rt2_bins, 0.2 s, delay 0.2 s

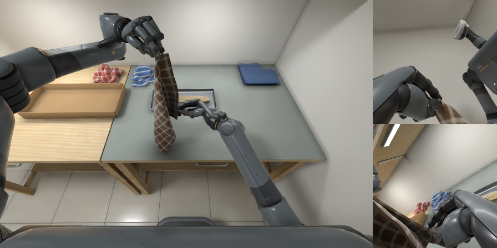R 540 23 139, 1 98 -18, 100 -1 1, 0, tips 16 43 122, 24 57 124, 6 54 123, -14 43 57. L 514 76 392, -56 -66 -50, 32 38 -87, 0, tips 17 -51 120, 25 -60 126, 6 -40 118, -14 -43 57. Base. Head 0 54. Camera 123 0 627, 58 0 -81, 0 -100 0

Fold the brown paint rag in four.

0 128 126 129 126 128 129 255 128 129 127 128 128 128 128 127 128 128 128 128 128 129 128 130 128 132 255 128 128 128 128 128 128 128 128 128 128 128 128 128 128 128 128 128
